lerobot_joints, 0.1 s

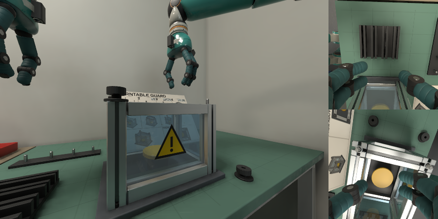R joints 142 64 -97 86 -59 95 23, 515 -177 262, 0 0 -100, -90 -43 0, 44, tips 0 -31 146, 12 30 146, -12 30 147. L joints 135 72 -86 105 -61 95 70, 448 172 238, 0 0 -100, 99 13 0, 43, tips 0 31 145, 12 -30 146, -12 -30 146. Torso joints 419. Base. Head -17 0. Camera 187 -27 173, 96 -30 0, -30 -96 0
{"right_j1.pos": 142.0, "right_j2.pos": 64.3, "right_j3.pos": -97.2, "right_j4.pos": 85.9, "right_j5.pos": -58.8, "right_j6.pos": 95.1, "right_j7.pos": 23.3, "right_grip.pos": 35, "right_thumb_x.pos": 0.0, "right_thumb_y.pos": -30.9, "right_thumb_z.pos": 145.7, "right_index_x.pos": 11.5, "right_index_y.pos": 29.7, "right_index_z.pos": 146.3, "right_middle_x.pos": -11.5, "right_middle_y.pos": 29.7, "right_middle_z.pos": 146.6, "left_j1.pos": 135.4, "left_j2.pos": 71.9, "left_j3.pos": -85.5, "left_j4.pos": 105.2, "left_j5.pos": -61.2, "left_j6.pos": 95.0, "left_j7.pos": 70.4, "left_grip.pos": 34, "left_thumb_x.pos": 0.0, "left_thumb_y.pos": 30.6, "left_thumb_z.pos": 145.3, "left_index_x.pos": 11.5, "left_index_y.pos": -29.9, "left_index_z.pos": 146.1, "left_middle_x.pos": -11.5, "left_middle_y.pos": -29.8, "left_middle_z.pos": 146.3, "t1.pos": 418.5, "forward.pos": 0.0, "left.pos": 0.0, "turn_left.pos": 0.0, "pan.pos": -17.2, "tilt.pos": 0.0}

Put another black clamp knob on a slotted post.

{"right_j1.pos": 139.4, "right_j2.pos": 65.3, "right_j3.pos": -96.0, "right_j4.pos": 81.2, "right_j5.pos": -61.3, "right_j6.pos": 97.0, "right_j7.pos": 8.5, "right_grip.pos": 35, "right_thumb_x.pos": 0.0, "right_thumb_y.pos": -31.7, "right_thumb_z.pos": 145.2, "right_index_x.pos": 11.5, "right_index_y.pos": 30.2, "right_index_z.pos": 146.2, "right_middle_x.pos": -11.5, "right_middle_y.pos": 29.8, "right_middle_z.pos": 146.5, "left_j1.pos": 135.3, "left_j2.pos": 71.8, "left_j3.pos": -85.6, "left_j4.pos": 105.2, "left_j5.pos": -61.2, "left_j6.pos": 95.0, "left_j7.pos": 70.3, "left_grip.pos": 35, "left_thumb_x.pos": 0.0, "left_thumb_y.pos": 31.3, "left_thumb_z.pos": 145.1, "left_index_x.pos": 11.5, "left_index_y.pos": -29.2, "left_index_z.pos": 146.0, "left_middle_x.pos": -11.5, "left_middle_y.pos": -29.1, "left_middle_z.pos": 146.2, "t1.pos": 418.6, "forward.pos": -0.1, "left.pos": 0.0, "turn_left.pos": 0.0, "pan.pos": -17.0, "tilt.pos": 0.0}
